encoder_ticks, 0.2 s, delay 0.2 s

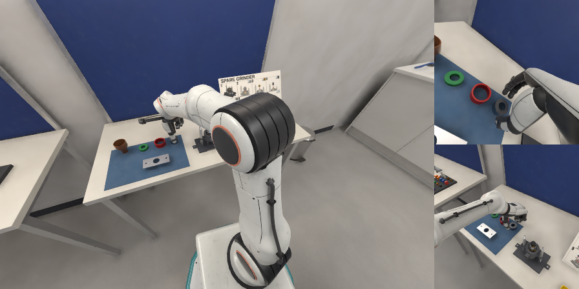R joints -22 13 102 -29 36 21, 661 227 50, 0 0 -100, 99 11 0, 63, tips 21 24 177, 34 108 178, 9 109 178, -14 57 94, -30 56 85. Torso joints 364. Camera 20 137 592, 68 -17 -72, -25 -97 0
1796,2198,3205,1724,2454,2282,63,21,24,177,34,108,178,9,109,178,-14,57,94,-30,56,85,364

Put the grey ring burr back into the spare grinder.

1796,2209,3216,1717,2429,2303,61,21,25,177,34,108,178,9,108,178,-14,57,93,-31,56,84,364
